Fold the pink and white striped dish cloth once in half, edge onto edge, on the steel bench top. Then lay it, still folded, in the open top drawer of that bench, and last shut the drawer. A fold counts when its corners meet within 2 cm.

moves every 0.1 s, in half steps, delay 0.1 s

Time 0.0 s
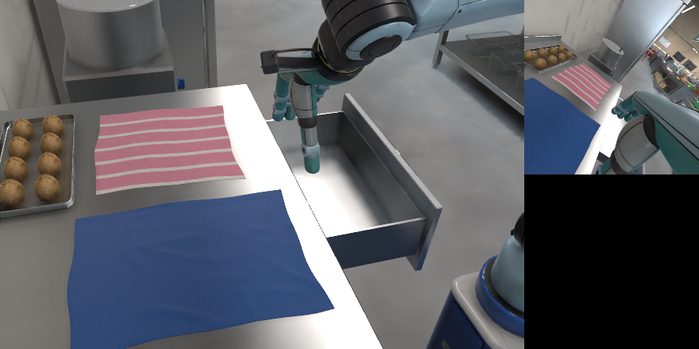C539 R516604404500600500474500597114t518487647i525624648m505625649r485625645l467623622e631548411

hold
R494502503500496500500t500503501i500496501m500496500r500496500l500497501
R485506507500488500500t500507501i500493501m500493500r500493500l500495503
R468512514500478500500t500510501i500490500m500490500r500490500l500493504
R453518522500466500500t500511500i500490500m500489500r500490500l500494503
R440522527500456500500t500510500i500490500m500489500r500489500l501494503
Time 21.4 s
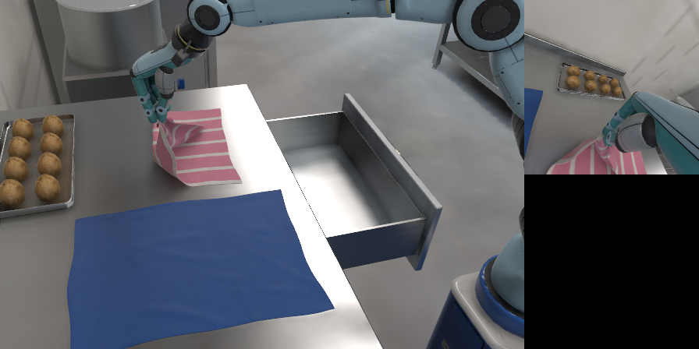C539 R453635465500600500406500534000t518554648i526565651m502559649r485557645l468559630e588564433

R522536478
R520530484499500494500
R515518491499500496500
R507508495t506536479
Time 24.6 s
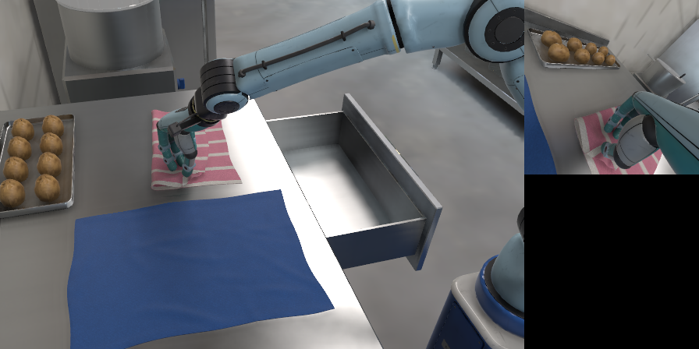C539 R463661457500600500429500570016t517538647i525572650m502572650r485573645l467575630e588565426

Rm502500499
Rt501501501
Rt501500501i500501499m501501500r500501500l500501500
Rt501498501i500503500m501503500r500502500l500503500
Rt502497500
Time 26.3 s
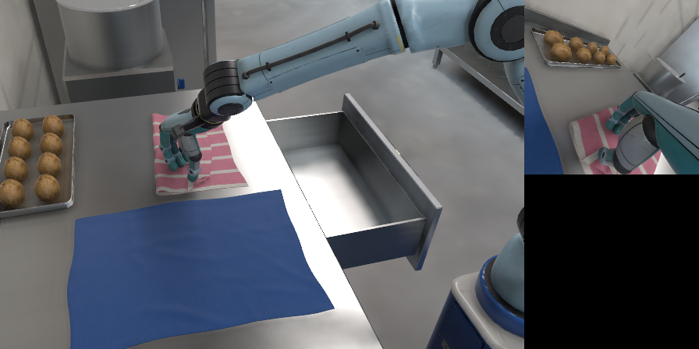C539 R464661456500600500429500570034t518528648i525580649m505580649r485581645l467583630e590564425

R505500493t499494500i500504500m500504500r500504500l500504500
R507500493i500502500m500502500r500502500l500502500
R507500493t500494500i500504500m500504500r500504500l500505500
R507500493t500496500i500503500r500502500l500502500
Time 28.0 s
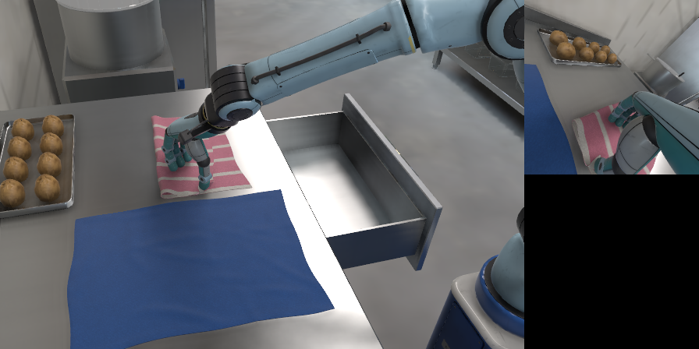C539 R468661452500600500429500570070t518512648i525599649m505601649r485600645l467603630e593563423

Rm500499500
Rt500503500i500498500r500497500l500498500
R504496497t500507499i500496500m500498500r500495500l500494500
R507488495t500512499i500494500m500497500
R511470492t501524497i500487499m500492499r500495500l500495500
R511448494t503537491i499478497m500487498r500495500l500496500
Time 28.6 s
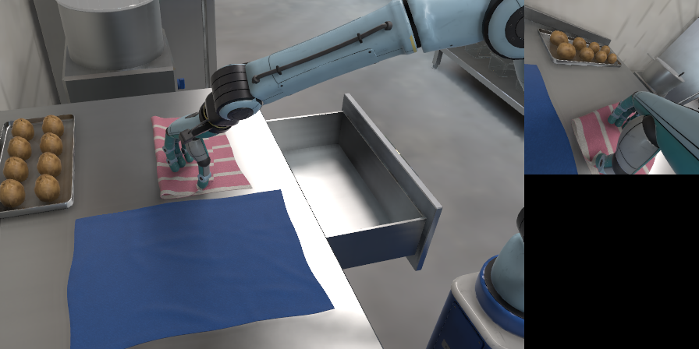C539 R468660452500600500429500570058t518521648i525595649m505599649r485596645l467597630e593563423

R509442503500488500500t504539487i499475495m500484497r500493500l500493500
R507452517500468500500t499488503i500503501m499501501r500499500l500501500
R506470532500450500500t497477508i501509503m499503502r500497500l500499500
R505482542500438500500t497479508i501507503m500502502r500495500l500497500
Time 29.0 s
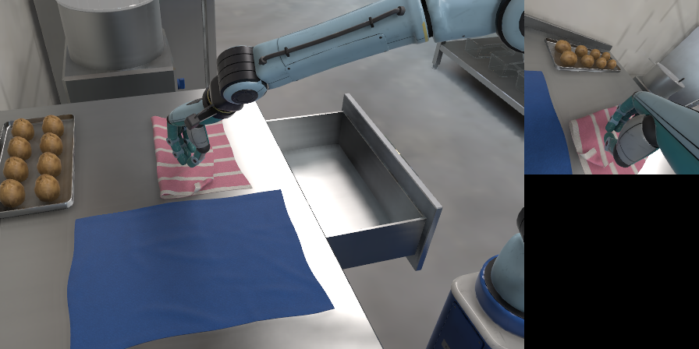C539 R470653452500600500423500564022t520544644i524579648m505588648r485590645l467594630e597560423

R506488544500434502500t499498502i500497501m500493501r500491500l500492499
R504490546500434502500t500503500i500495500m500490500r500494500l500490500
R504492546501436504500t500506499m500499500r500494500l500492500
R502494548499438504500t502522493i500488496m500496498r500496500
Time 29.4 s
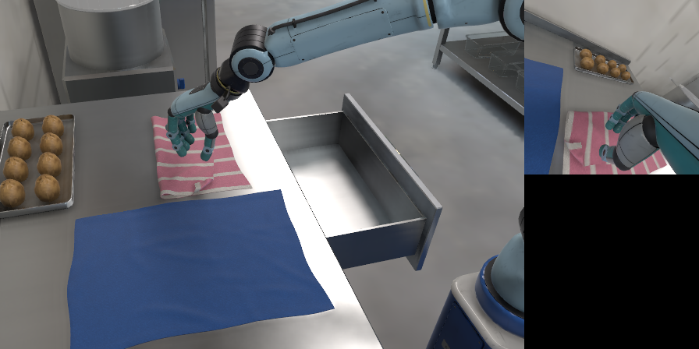C539 R471651459501600500406501534030t518533648i525579649m505582649r485582645l467584630e601558428

R502494546499440504500t500499500i500499500m500498500r500498500l500499500
R502496534498456502500t499494502i500501501m500496501r500498500l500499500
Rt499488503i500505502m500497501
R499498508
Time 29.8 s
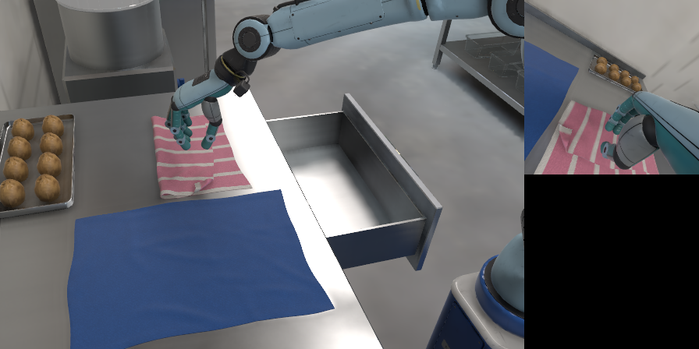C539 R471650465499600500400499506025t518536648i525577649m505580649r485579645l467581630e600559434

hold
Rm500499500
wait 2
R500504502500496500500
R499508506500488500500
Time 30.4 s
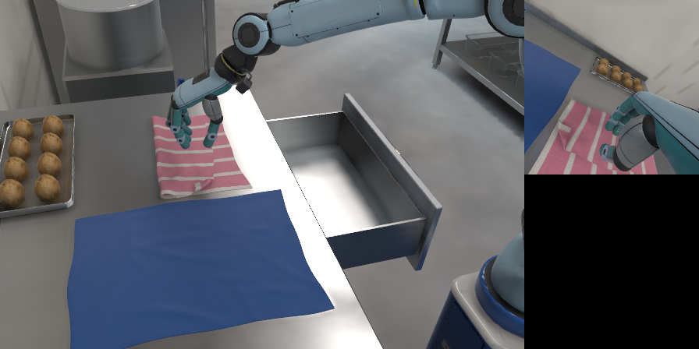C539 R471650466499600500400499503026t518534648i525577649m505578649r485578645l467581630e600560435

R498518513500478500500
R497524519500468502500
R498530523500460502500
R498534523500458502500
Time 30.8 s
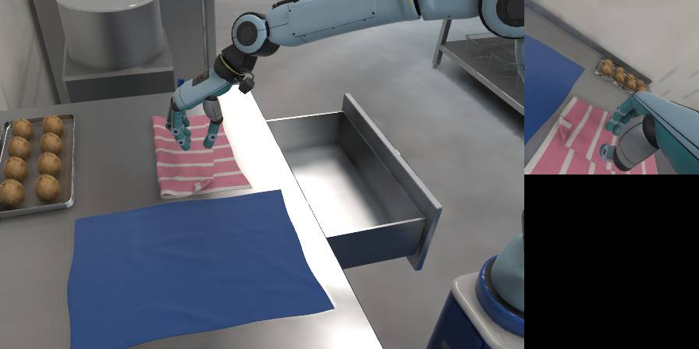C539 R471652467499600500400499494026t518534648i525577649m505578649r485578645l467581630e598561437

R499534518498466502500
R498534513498478502500
R499534506
R501532504500496500500
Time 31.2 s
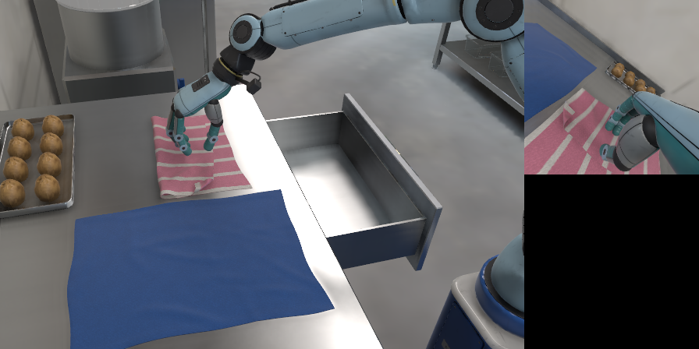C539 R471657470498600500403498475026t518534648i525577649m505578649r485578645l467581630e594564441

R500522502
hold
R500506500
hold
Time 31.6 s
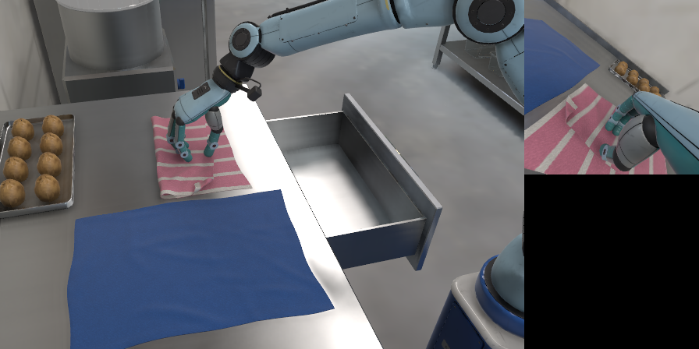C539 R470661471498600500404498473025t518534648i525577649m505578649r485578645l467581630e593566442

hold
Rt500501501i500497500m500497500r500496500l500497500
Rt500504501i500495500m500495500r500494500l500494500
Rt500504500i500494500m500495500r500494500
Rt500506500i500494500m500494500r500494500l500494500
Rt500506500i500494500m500495500r500494500l500494500
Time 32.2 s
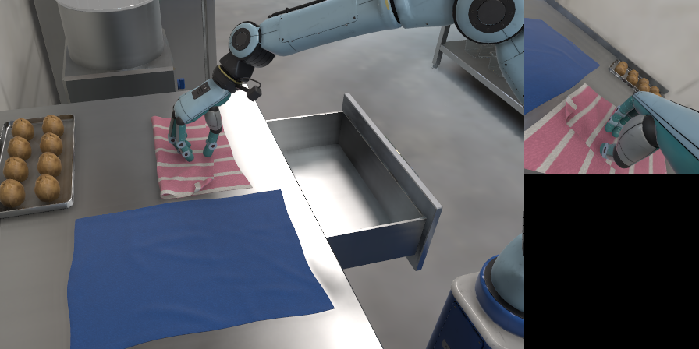C539 R470661471498600500404498473018t518537648i525573649m505573649r485573645l467576630e593566442

Ri500494500m500494500r500494500l500494500
Rt500505500i500494500m500494500r500494500l500494500
Rt500506500i500494500m500494500r500494500l501494500
Rt500506500i500493500m500494500r500494500l501494500
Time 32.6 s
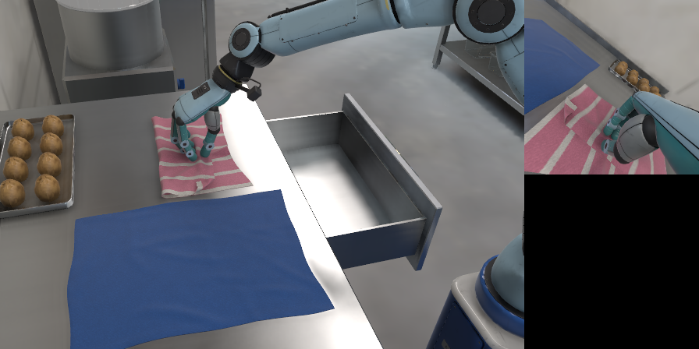C539 R470661471498600500404498473006t518542648i525566650m505567650r485565645l467569630e593566442

Rt500507499i500493498m500494499r500494499l500494500
Rt500503499i500493498m500493499l500495500
Rt501516494i499492497m501494497
Rt503533486i498485494m501491495
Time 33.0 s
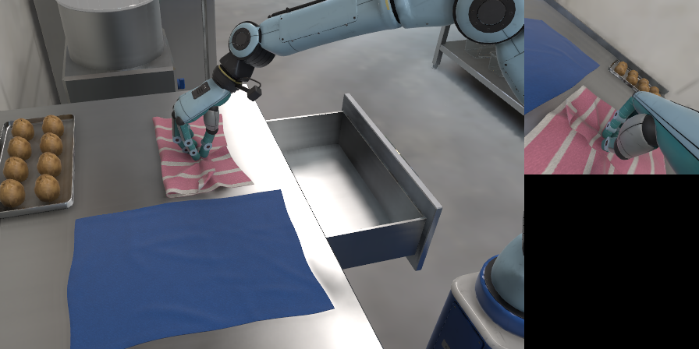C539 R470661471498600500404498473000t518544649i525560649m504562650r485558645l467561630e593565442

Rt506547476i497478489m501488492
Rt506542477i498478489
Rt506539478
Ri497476488
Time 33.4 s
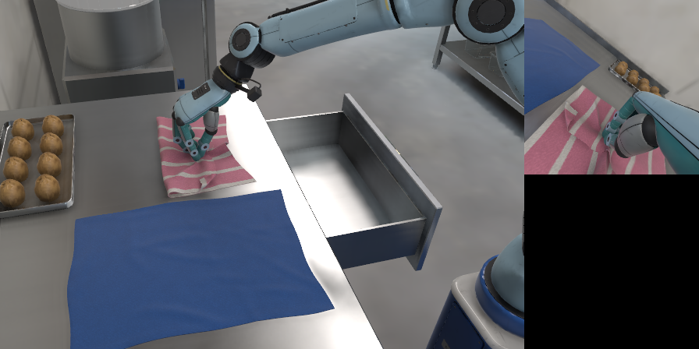C539 R470661471498600500404498473000t517554646i526560649m503560649r485558644l467560630e593566442

hold
Rm503488494
hold
hold
hold
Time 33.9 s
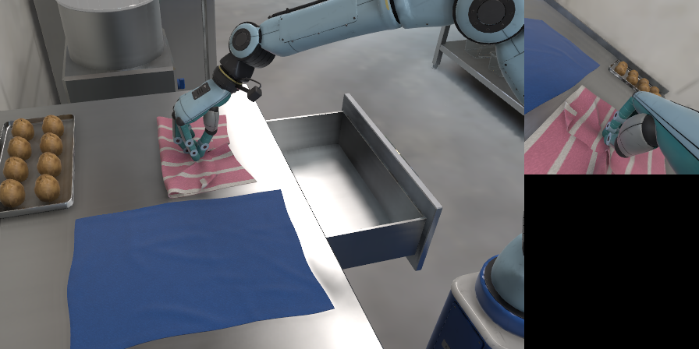C539 R470661471498600500404498473000t518554646i525561650m506561649r485558644l467560630e593566442

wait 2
R502496500
R504488501
R506476501
R507464503
R507462503
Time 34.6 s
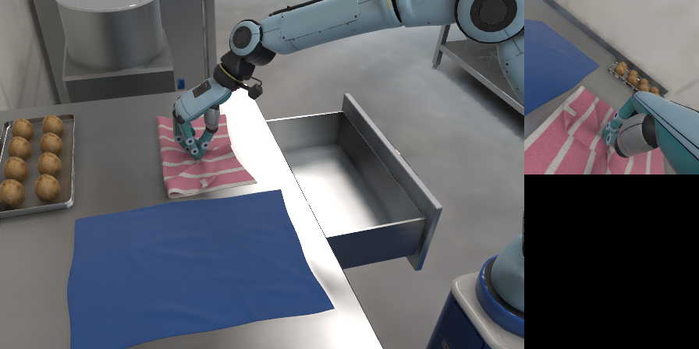C539 R471659471498600500404498473000t518554646i526561650m506561649r485558644l467560630e593565442

R507468503
R504480501
hold
hold
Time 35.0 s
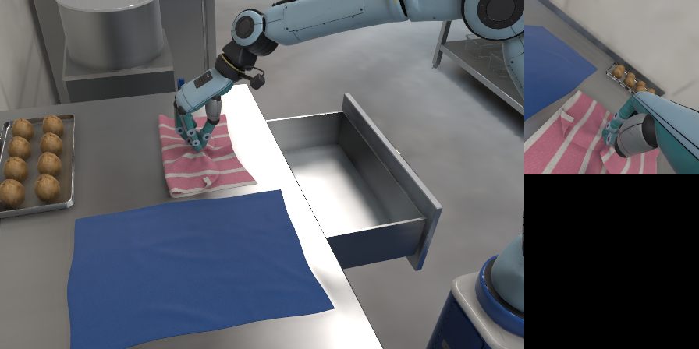C539 R472655471498600500404498473000t518554646i526561650m506561649r485558644l467560630e595564442

hold
R507500503500498500500
R516502507500494500500
R527504516500492500500
R534506518500488500500
